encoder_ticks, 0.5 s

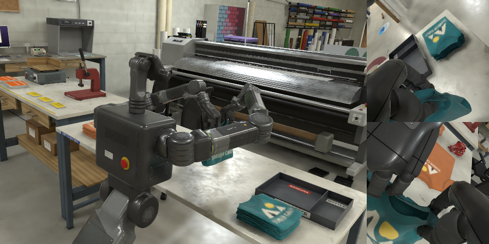R joints 100 25 -80 67 118 -79 -46, 543 -50 265, 0 0 -100, 0 100 0, 3, tips 16 34 125, 22 52 126, 9 52 127, -12 47 122, -27 49 109. L joints 91 21 -66 95 100 -78 -14, 420 -39 265, 0 0 -100, 0 100 0, 3, tips 15 -37 125, 24 -54 126, 4 -55 125, -13 -49 122, -28 -50 109. Torso joints 282. Base. Camera -752 -898 778, 72 63 -31, 67 -74 6
3188,2333,1139,2813,3389,1153,1522,3,16,34,125,22,52,126,9,52,127,-12,47,122,-27,49,109,3084,2283,1299,3134,3184,1161,1884,3,15,-37,125,24,-54,126,4,-55,125,-13,-49,122,-28,-50,109,282,0,0,2048

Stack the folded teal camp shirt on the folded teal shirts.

3189,2331,1139,2811,3389,1153,1521,0,19,70,108,19,29,115,5,38,120,-12,48,122,-28,49,109,3085,2284,1300,3135,3185,1160,1884,1,20,-72,107,19,-34,117,4,-47,121,-12,-48,121,-28,-50,109,282,-28,-101,2048
